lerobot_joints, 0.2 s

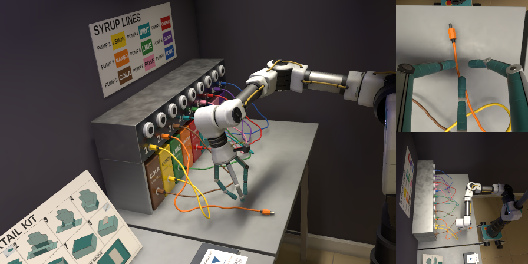R joints 100 8 -96 91 112 -92 20, 484 94 964, -26 -7 -96, 45 88 -18, 28, tips 0 -20 199, 17 10 199, -18 10 199. Torso joints 348. Base. Camera 128 1101 1681, 40 -82 -41, -91 -39 -10
{"j1.pos": 100.2, "j2.pos": 7.8, "j3.pos": -95.6, "j4.pos": 90.9, "j5.pos": 112.2, "j6.pos": -91.5, "j7.pos": 20.2, "grip.pos": 16, "thumb_x.pos": 0.0, "thumb_y.pos": -20.3, "thumb_z.pos": 199.4, "index_x.pos": 17.3, "index_y.pos": 9.8, "index_z.pos": 199.2, "middle_x.pos": -17.9, "middle_y.pos": 10.0, "middle_z.pos": 199.4, "t1.pos": 347.6, "forward.pos": 0.0, "left.pos": 0.0, "turn_left.pos": 0.0}

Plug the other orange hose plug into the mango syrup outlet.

{"j1.pos": 103.9, "j2.pos": 6.6, "j3.pos": -99.6, "j4.pos": 91.2, "j5.pos": 119.1, "j6.pos": -91.5, "j7.pos": 47.0, "grip.pos": 16, "thumb_x.pos": 0.0, "thumb_y.pos": -20.2, "thumb_z.pos": 199.3, "index_x.pos": 17.4, "index_y.pos": 10.5, "index_z.pos": 199.4, "middle_x.pos": -18.5, "middle_y.pos": 10.3, "middle_z.pos": 199.6, "t1.pos": 343.6, "forward.pos": 0.0, "left.pos": 0.1, "turn_left.pos": 0.0}
